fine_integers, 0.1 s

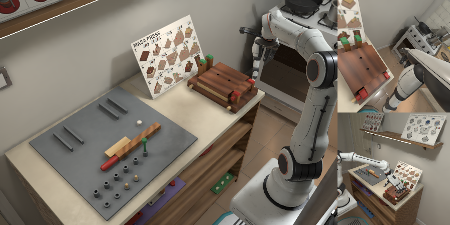R 491 -355 199, -6 16 -98, 47 -87 -17, 136, tips 11 -25 171, 38 203 138, 7 157 162, -21 142 155, -43 127 136. Base. Camera -72 761 1070, 51 -50 -71, -70 -72 1
49122,-35508,19917,-28800,-7193,217,13630,1119,-2483,17069,3813,20329,13800,689,15670,16244,-2059,14151,15516,-4297,12664,13574,0,0,0

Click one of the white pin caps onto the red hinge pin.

49587,-33590,19069,-29634,-5068,600,13630,1112,-2471,17073,3824,20347,13769,589,16166,16340,-2059,15110,15369,-4446,13461,13416,5,-8,0
